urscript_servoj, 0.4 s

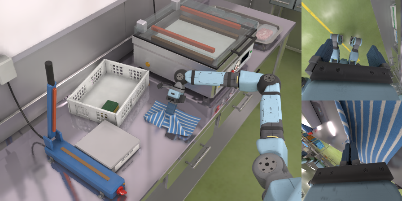R joints 61 115 -74 87 140 -75 3, 324 -787 912, 37 47 -80, -49 -63 -60, 2. L joints 89 9 -65 86 87 -115 76, 575 -14 1031, 0 0 -100, 0 -100 0, 94. Torso joints 119. Camera 609 420 2071, -11 -74 -66, -99 15 1
servoj([1.0638, 2.0002, -1.2940, 1.5257, 2.4460, -1.3066, 0.0511]) # right
rq_move(249) # right
servoj([1.5507, 0.1570, -1.1272, 1.4991, 1.5152, -2.0090, 1.3252]) # left
rq_move(0) # left
set_torso([0.119])

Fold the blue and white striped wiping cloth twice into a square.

servoj([1.0440, 2.0029, -1.2891, 1.5330, 2.4040, -1.2948, 0.0591]) # right
rq_move(255) # right
